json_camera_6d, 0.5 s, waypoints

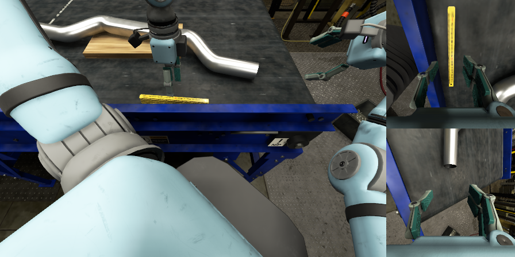R 322 -180 413, -18 -16 97, 20 -97 -12, 78. L -63 -135 472, 0 52 85, 9 -85 52, 55. Camera 435, 0 -52 -85
{"right": {"position": [0.322, -0.180, 0.413], "rotation": [-0.963, -0.178, -0.203, 0.205, -0.972, -0.119], "gripper": 0.078}, "left": {"position": [-0.063, -0.135, 0.472], "rotation": [-0.996, -0.079, 0.043, 0.090, -0.849, 0.520], "gripper": 0.055}}

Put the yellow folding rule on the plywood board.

{"right": {"position": [0.322, -0.180, 0.413], "rotation": [-0.963, -0.178, -0.203, 0.205, -0.972, -0.119], "gripper": 0.078}, "left": {"position": [-0.063, -0.095, 0.535], "rotation": [-0.996, -0.078, 0.044, 0.090, -0.849, 0.521], "gripper": 0.055}}
